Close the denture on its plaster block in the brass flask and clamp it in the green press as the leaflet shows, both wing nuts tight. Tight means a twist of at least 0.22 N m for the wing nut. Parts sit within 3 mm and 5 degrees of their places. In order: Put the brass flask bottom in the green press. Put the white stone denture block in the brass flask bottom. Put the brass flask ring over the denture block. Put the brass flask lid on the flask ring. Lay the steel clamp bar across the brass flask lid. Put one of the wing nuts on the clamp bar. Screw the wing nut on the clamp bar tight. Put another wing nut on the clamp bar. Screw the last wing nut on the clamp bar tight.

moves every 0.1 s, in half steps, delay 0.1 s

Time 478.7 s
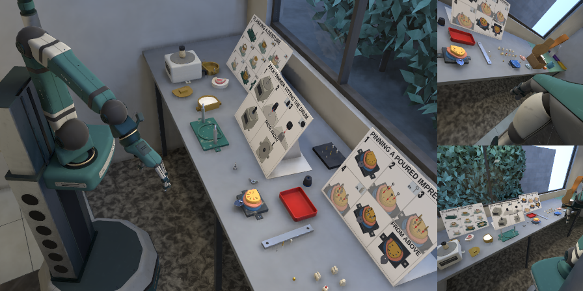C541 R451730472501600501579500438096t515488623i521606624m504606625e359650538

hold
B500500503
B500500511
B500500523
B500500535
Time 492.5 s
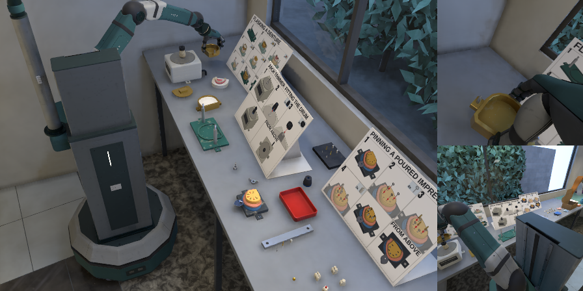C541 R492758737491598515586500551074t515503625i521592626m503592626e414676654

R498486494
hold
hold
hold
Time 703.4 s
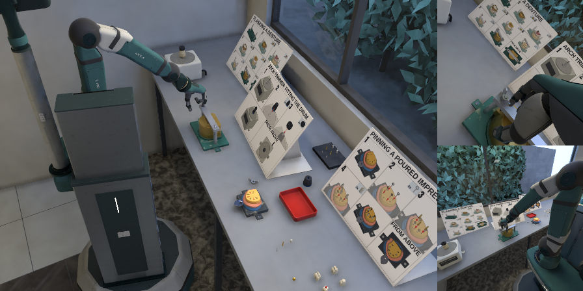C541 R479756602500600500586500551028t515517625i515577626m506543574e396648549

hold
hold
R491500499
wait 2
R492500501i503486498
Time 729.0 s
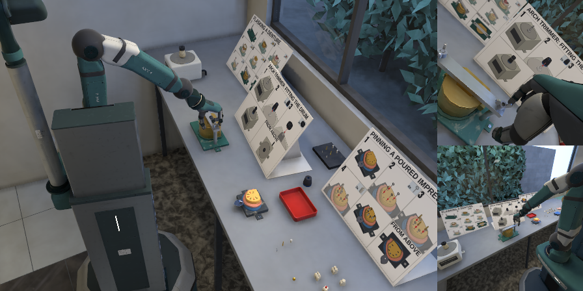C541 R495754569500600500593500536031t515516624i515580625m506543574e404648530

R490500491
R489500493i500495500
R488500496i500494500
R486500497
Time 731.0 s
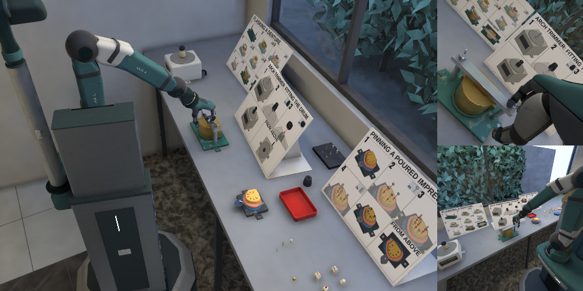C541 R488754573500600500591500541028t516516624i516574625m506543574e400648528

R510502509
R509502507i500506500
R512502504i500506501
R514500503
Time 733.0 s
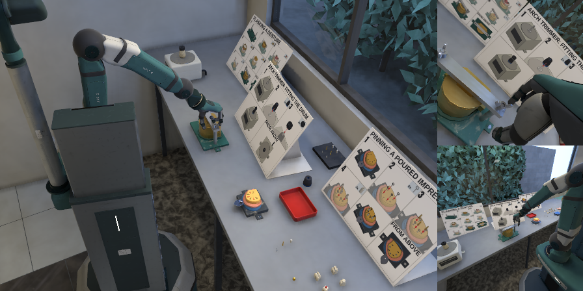C541 R495755569500600500593500536031t516516624i515580625m506543574e404648530

R490502491500502500500
R489500493i500496500
R487500494i501495500
R488500496i501494500
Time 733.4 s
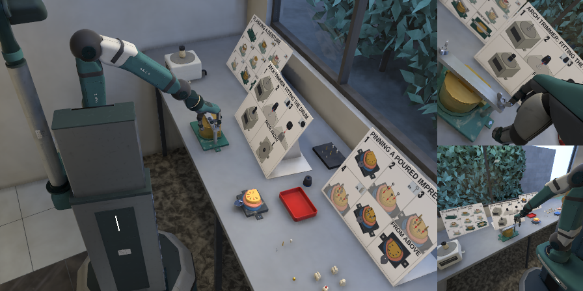C541 R493755568500600500594500535031t516516624i514581625m506543574e402648529

R489502498
R487502500500498500500i501494500
R488500502
R489500504500498500500i501494499
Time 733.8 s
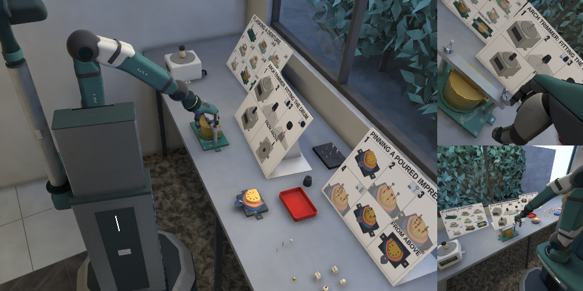C541 R491755567500600500594500535031t515516624i514579626m506543574e400648529

R488500507500496500500
R488500509
R491500510500496500500i502497500
R494500513500496500500
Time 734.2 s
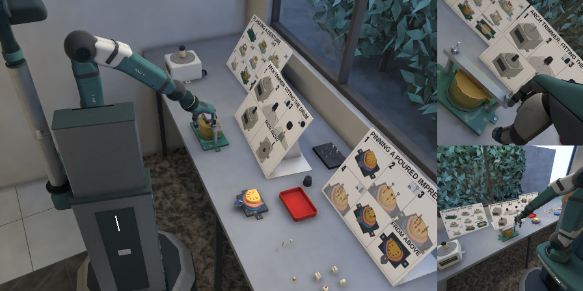C541 R489755568500600500593499537029t515516624i514576625m506543574e399648528

R495500515500496500500
R497500516500496500500i501499500
R499500515500496500500i501501500
R501500515500496500500i501503500
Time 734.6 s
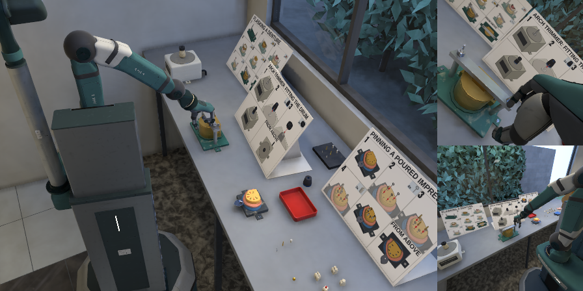C541 R488755570500600500592499539028t516516624i516573625m506543574e399648528

R503500514i500504501
R505500513500496500500i500504501
R505500513i500505501
R509500512
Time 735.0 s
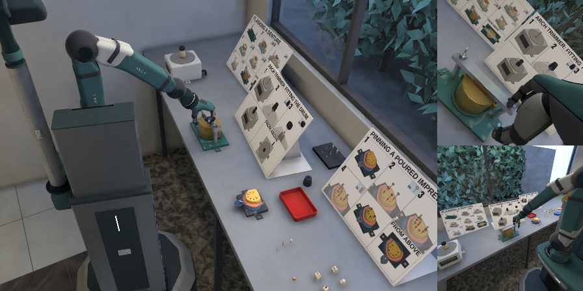C541 R488755572501600500591499541028t516516624i516575625m506543574e400648528

R511500511i500505500
R512500510i500505500
R511500507i500505500
R512500504i499505500
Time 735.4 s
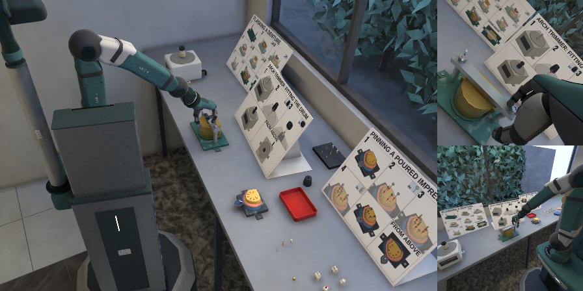C541 R490755574500600500591499542029t516516624i516576626m506543574e402648529

R511500502i499505500
R513500501
R512500498500502500500
R511502496
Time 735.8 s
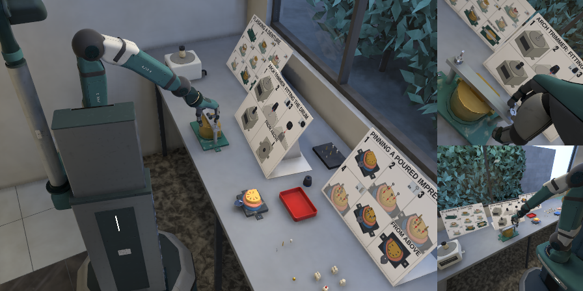C541 R492755575501600500591499542030t516516624i515578626m506543574e404648530

R511500496500502500500
R507500497
hold
Ri499502500
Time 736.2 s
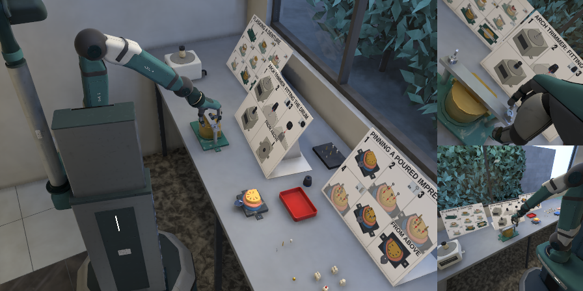C541 R494755574500600500591500541031t516516624i515579626m506543574e406648531

Ri499501500
R501500497
R504500494501502502500
R505500492501504502500i499500499
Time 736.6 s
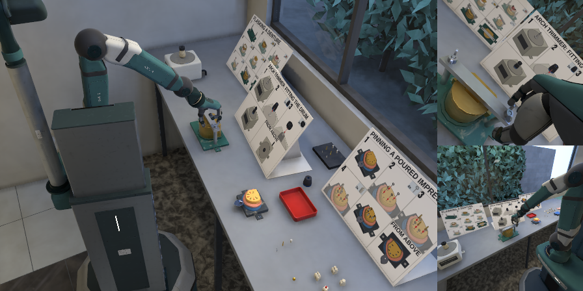C541 R494755574501600500591499541031t516516624i515579626m506543574e406648531

R507500489500504500500
R506500487i499500500
R504500488500504500500
R501500487
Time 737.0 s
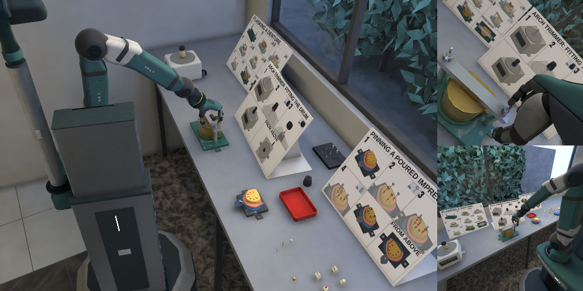C541 R495755573500600500592500539030t516516624i515579625m506543574e406648531

R501500485500504500500i500499500
R499500485
R497500486500502500500
R495500487500502500500
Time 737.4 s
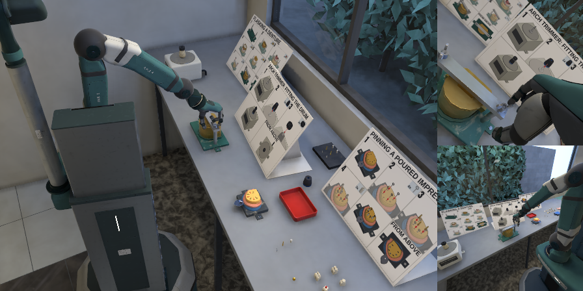C541 R495755570500600500593500537031t516516624i515579625m506543574e405648531

R493500488i499498500
R491500488i499497500
R490500491500502500500
R489500493i500495500
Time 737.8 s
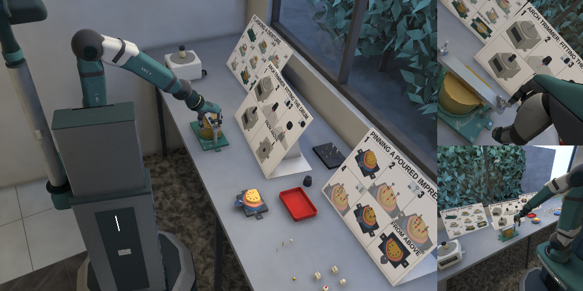C541 R494755568500600500593500536031t516516624i515581626m506543574e403648530

R487500494
R488500496i501494499
R489500498500498500500
R488500502i501494499
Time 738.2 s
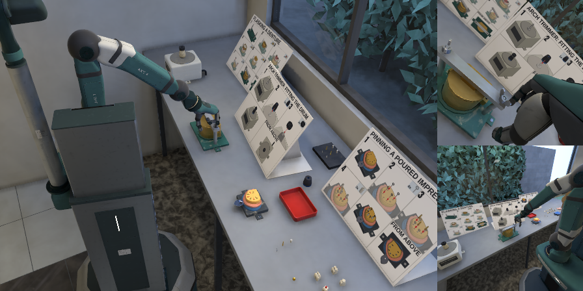C541 R492755567500600501594500535031t516516624i514580626m506543574e401648529

R489500504500498500500i501495500
R489502504
R489502506500496500500
R491502510
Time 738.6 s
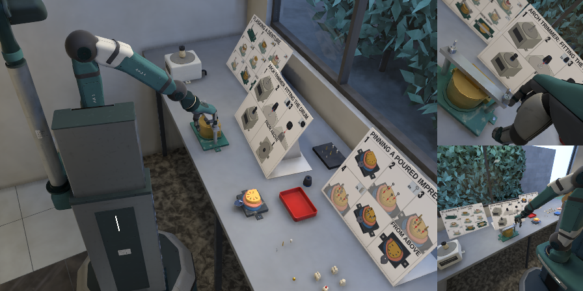C541 R489755567500600501593499536030t516516624i515577625m506543574e399648528

R492500512500496500500i501497500
R494500513500496500500
R497500514500496500500i501498500
R499500515500496500500i501499500
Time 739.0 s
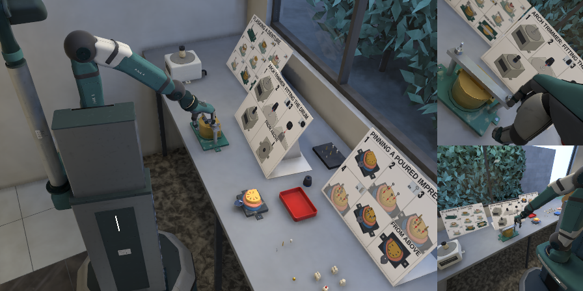C541 R488755569501600500592499538029t515516624i515575625m506543574e399648528

R499500515500496500500i501501500
R501500515
R503500514500496500500i501503500
R506500515i501504501
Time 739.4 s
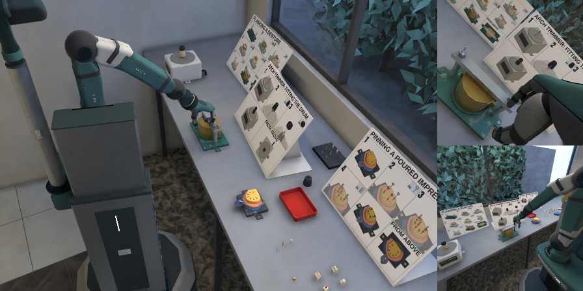C541 R488755571501600500591499540028t516516624i515574625m506543574e400648528

R508500514i501505501
R509500512i501505501
R512500510i500505500
R514500508i500506500
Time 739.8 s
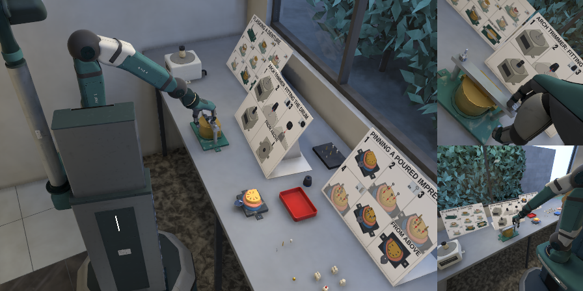C541 R489755573500600500591499542028t516516624i516575626m506543574e402648529

R513500506
R512500504i499506500
R513500501
R512500498500502500500
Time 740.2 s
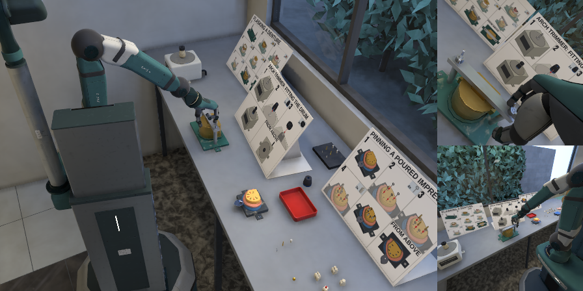C541 R491755575500600500591499542030t516516624i516578625m506543574e404648530

R511502496
R511502494500502500500i499503500
R511500494500502500500
R510498492500504500500i498502500
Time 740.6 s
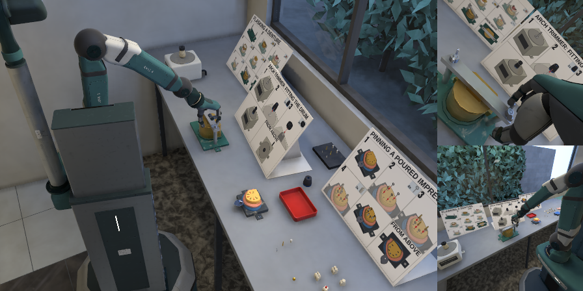C541 R494756574500600500591499541031t516516624i516579625m506543574e406648531

R509498490
R506500487500504500500i499501500
R503500486i499500500
R501500487500504500500
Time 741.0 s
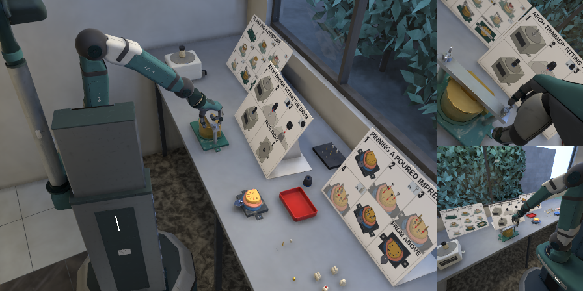C541 R495755572500600500592500539031t516516624i515580625m506543574e406648531

R500500487i499499500
R497500486500502500500
R497500486500502500500i500498500
R495500487i500497500
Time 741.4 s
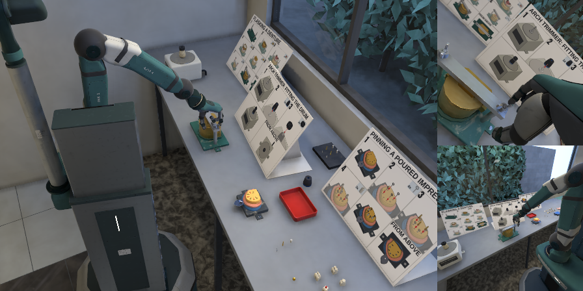C541 R495755570500600500593499537031t516516624i514580626m506543574e405648531

R493500488500502500500
R489500489i500496499
R490500491
R489500493i500495499
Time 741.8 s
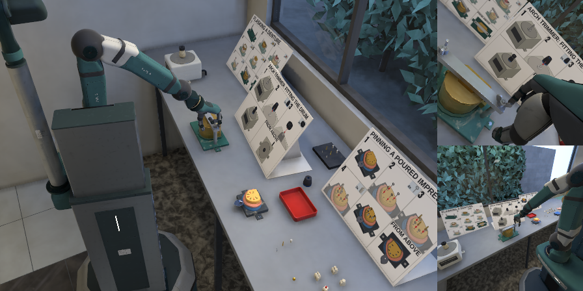C541 R494755568501600500593499536031t516516624i515580626m506543574e403648530

R488500496i500495500
R489500498i501494500
R489500500i501494500
R488500502501498502500i501494500
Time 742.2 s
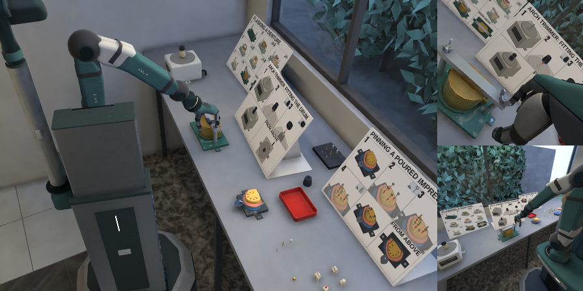C541 R492755567501600500593499536031t516516624i514580625m506543574e401648529

R487500505
R488500507500496500500i501494500
R488500509
R490500512500496500500
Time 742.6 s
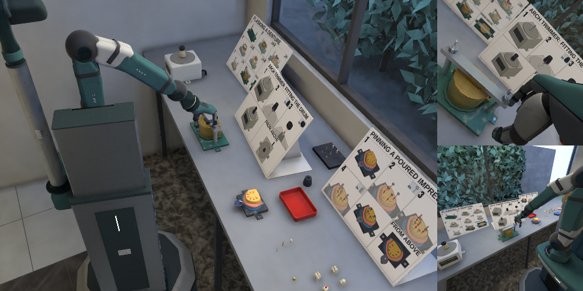C541 R489755568500600500593499537030t515516624i515577625m506543574e399648528

R492500514500496500500i501497500
R495500515500496500500i501498500
R497500514500496500500i501500500
R499502515500496500500i501501500
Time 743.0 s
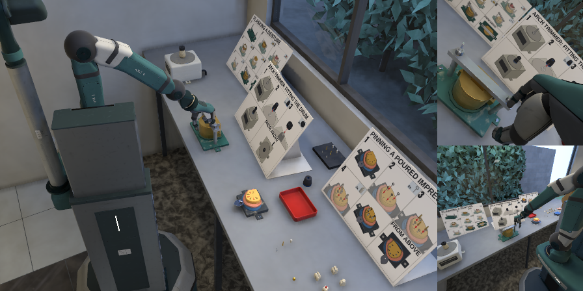C541 R488755570500600500592499539028t516516624i515574625m506543574e399648528

R502502516500496500500i501502500
R504502518i501503500
R498500501500500500500i501505500
R495500498i502507501
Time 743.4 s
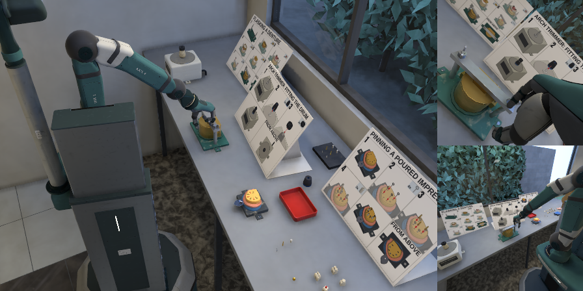C541 R488755571501600501592499540027t516516624i515572625m506543574e400648528

Ri501506501
Ri501505501
R501502504498498501500
Ri500505500
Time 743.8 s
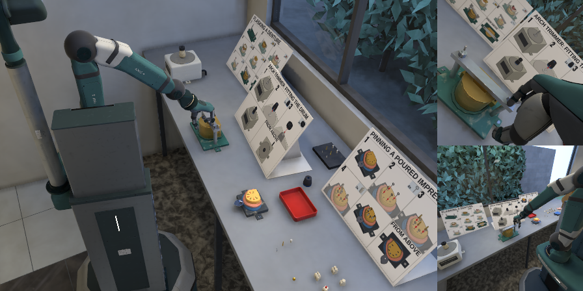C541 R488755571501600501592499540029t516516624i516576625m506543574e399648528

R500502504
R498500501i500505500
R497496497i500505500
R499488498500502500500
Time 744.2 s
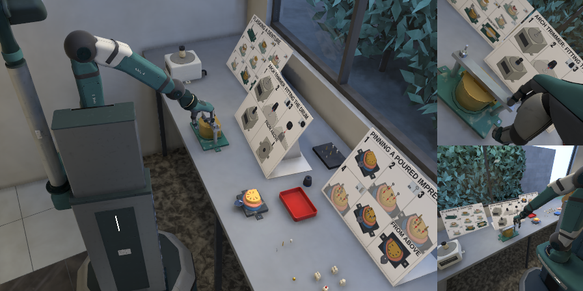C541 R487755571501600500591499540030t516516624i516578625m506543574e399648528

R504482499
R509482501i499500500
R513486501i500497500
R518494502499502503500
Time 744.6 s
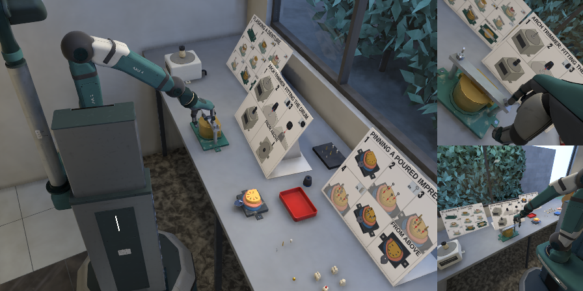C541 R488752570501600500592499540032t516516624i515581625m506543574e397648527

R522498502
R524502502500502500500i500499500
R523502500
R522502500500502500500
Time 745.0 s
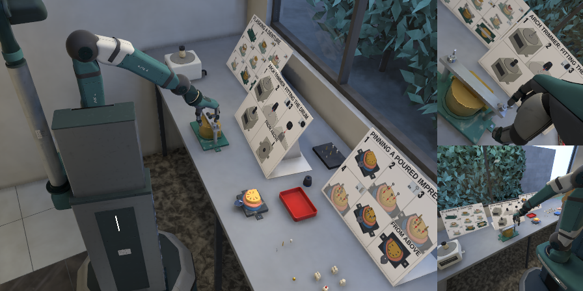C541 R492751571500600500592500538030t516516624i515578625m506543574e401648529

R520504501
R513512500
R507518497501502497500
R501518497
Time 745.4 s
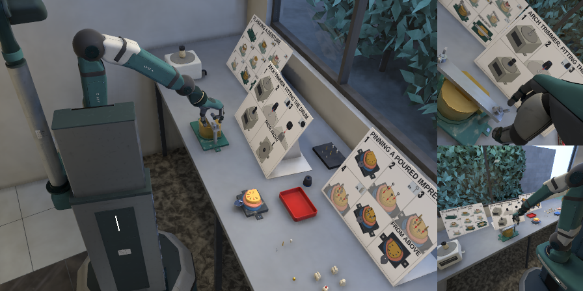C541 R496753571499600500593501538030t515516624i515578625m506543574e405648530

R499514498500500500500
hold
R500502500
hold
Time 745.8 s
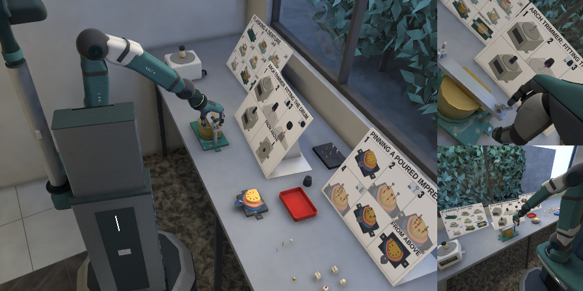C541 R497756571500600500593500537030t515516624i515578625m506543574e407648531

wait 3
R497500499
R497498499
R497498499
R497500499
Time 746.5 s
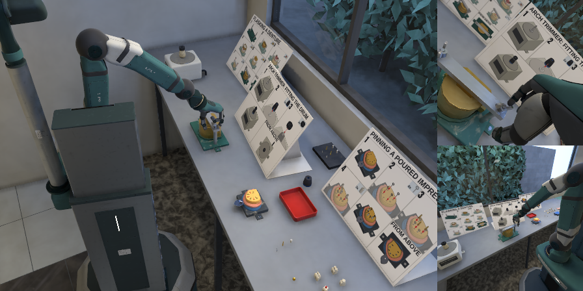C541 R496756570500600500593500537030t515516624i515578625m506543574e407648531

R497500499
R497498499
hold
R497500499
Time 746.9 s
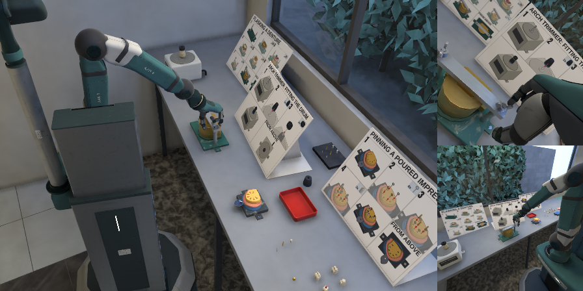C541 R496755570500600500593500537030t515516624i515578625m506543574e406648531

R497500497
R497500497i500499500
R497500497
hold
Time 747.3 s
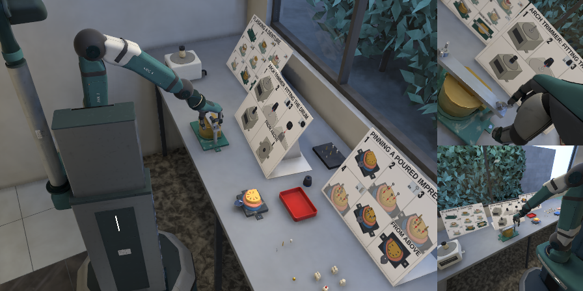C541 R495755570500600500593500537031t515516624i515580625m506543574e405648531

R497500497i500497500
R497502497500502500500
R497502497i500495500
R496502495
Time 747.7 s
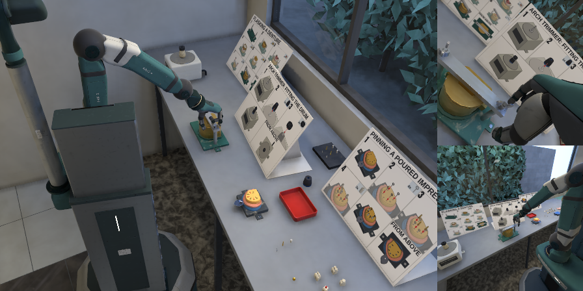C541 R495755570500600500593500537031t515516624i515581626m506543574e405648530

Ri499494499
R496502495i499493499
R496502495i499492499
R495500493i500491499
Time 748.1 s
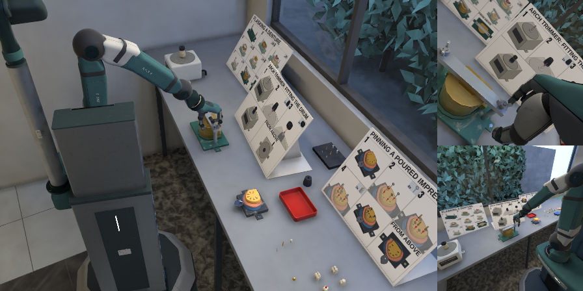C541 R494756569500600500593500537032t515516624i515582625m506543574e404648530

R495500493i500490499
R495502493i500489499
R495502493i500487499
R493500494i500486499
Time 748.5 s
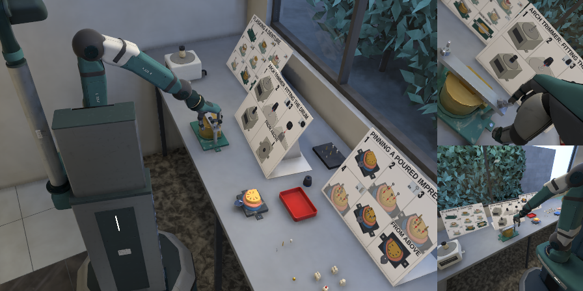C541 R494756569501600500593499537032t515516624i515583625m506543574e404648530

R493500492i500485499
Ri500484499
Ri500483498
R493502492i500482498
